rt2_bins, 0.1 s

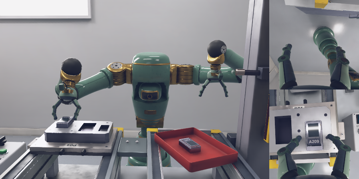R 516 -277 974, 51 0 -86, 0 -100 0, 51, tips 0 -31 96, 0 31 96. L 320 235 1009, 0 0 -100, 0 -100 0, 83, tips 0 50 96, 0 -49 97. Camera 1227 -26 1215, -98 -4 -20, -5 100 0

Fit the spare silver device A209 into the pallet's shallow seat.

0 126 128 134 128 128 128 100 128 128 128 128 128 128 128 128 128 128 128 128 0 128 128 128 128 128 128
